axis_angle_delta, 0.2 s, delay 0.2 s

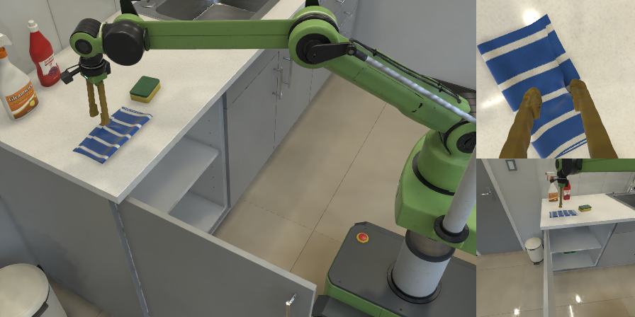R 967 432 984, 8 7 -99, 98 -21 6, 36. Camera 66 1172 1925, 36 -60 -72, -87 -50 -1

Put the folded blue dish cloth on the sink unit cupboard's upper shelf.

position: -1.7 2.6 0.6; rotation: 0.32 -0.33 -0.89 28.4
